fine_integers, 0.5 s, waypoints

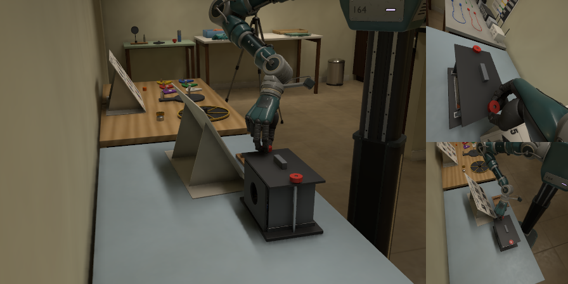R 262 -194 166, 1 0 -100, 99 16 1, 22, tips 16 27 124, 24 65 125, 6 63 125, -10 42 56, -22 42 51. Base. Camera 1208 411 575, -72 -61 -33, -64 77 -2
26229,-19423,16608,20330,23872,118,2178,1600,2723,12440,2409,6473,12512,620,6329,12534,-1040,4231,5588,-2193,4179,5066,0,0,0

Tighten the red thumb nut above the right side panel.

26060,-19356,16508,27859,14390,53,696,1676,4331,11951,2274,5597,12286,619,5701,12228,-1062,4254,5563,-2153,4177,5059,-2,7,1
